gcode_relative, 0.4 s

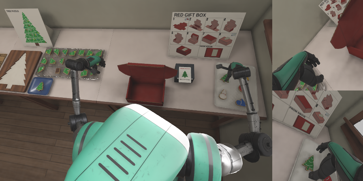R 574 -467 867, 0 -5 -100, 93 -36 2, 76, tips 15 1 125, 24 92 126, 6 92 125, -10 41 66, -21 40 59. L 502 338 977, 0 0 -100, -94 35 -1, 36, tips 15 -22 124, 21 -72 126, 4 -72 125, -12 -73 121, -27 -75 109. Base. Camera 65 -44 1764, 36 16 -92, 13 -98 -12

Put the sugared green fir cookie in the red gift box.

T1 G91 G1 X-0.1 Y-2.6 Z-5.8 A0.2 B0.4 C0.0 S76.2
T2 G91 G1 X0.0 Y0.0 Z0.0 A0.0 B0.0 C0.0 S36.0
